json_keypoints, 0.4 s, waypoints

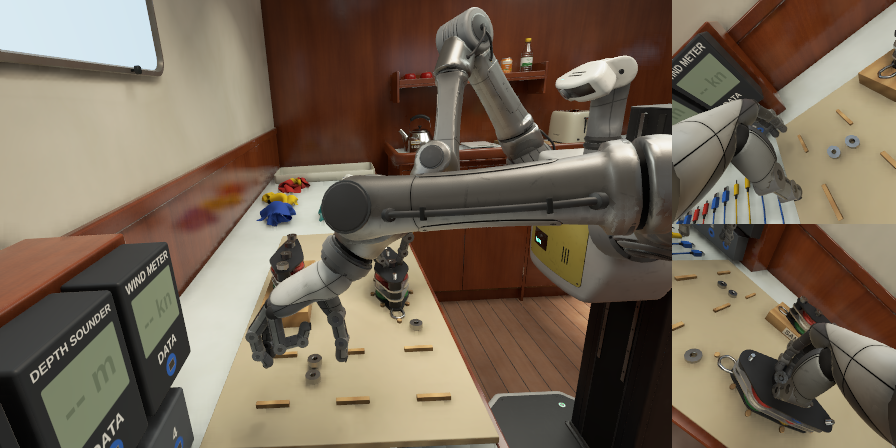R 501 43 918, -1 1 -100, 99 14 0, 17, tips 15 32 135, 26 65 135, 7 65 135, -11 47 60. L 661 372 935, 0 -1 -100, -100 0 0, 84, tips 10 -1 134, 25 -101 136, 7 -102 135, -11 -44 71. Base. Camera 593 819 1269, 3 -95 -32, -100 -1 -6
{"right": {"points": [502.0, 41.4, 1038.3, 483.2, 40.5, 918.4, 519.3, 45.6, 918.2], "thumb": [15.5, 32.1, 134.5], "index": [25.8, 64.8, 134.7], "middle": [6.6, 64.9, 134.9], "ring": [-11.1, 47.1, 60.1]}, "left": {"points": [660.6, 372.4, 1055.2, 608.6, 371.5, 935.1, 713.0, 372.0, 935.3], "thumb": [10.4, -0.6, 134.0], "index": [25.5, -100.7, 135.6], "middle": [6.6, -101.6, 135.4], "ring": [-10.7, -43.6, 71.1]}, "base": [0.0, 0.0, 0.000]}

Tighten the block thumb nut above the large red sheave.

{"right": {"points": [500.6, 42.4, 1037.8, 489.6, 42.8, 917.8, 511.0, 41.6, 917.8], "thumb": [15.2, 50.0, 129.3], "index": [24.6, 58.5, 133.1], "middle": [6.4, 60.4, 133.1], "ring": [-10.9, 46.4, 60.4]}, "left": {"points": [661.5, 371.9, 1055.0, 609.5, 371.0, 934.9, 713.8, 371.5, 935.1], "thumb": [10.4, -0.7, 134.0], "index": [25.5, -100.9, 135.5], "middle": [6.6, -101.5, 135.4], "ring": [-10.7, -43.6, 71.2]}, "base": [0.0, 0.1, 0.001]}
